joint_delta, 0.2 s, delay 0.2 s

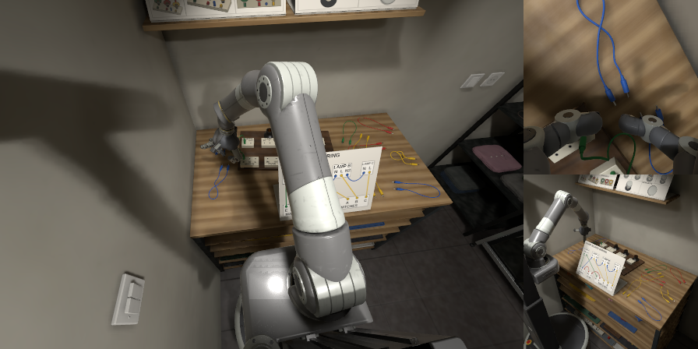R joints -5 49 16 88 -21 46 -38, 668 207 109, 5 13 -99, 67 73 13, 18, tips 0 -22 158, 30 122 159, 0 19 160, -30 120 161. Torso joints 837. Base. Head -9 55. Camera 11 145 875, 56 -9 -82, -16 -99 0

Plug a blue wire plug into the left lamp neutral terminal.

R526549538504447449345501t500500500i500504496m500501500r500505496 B500500500
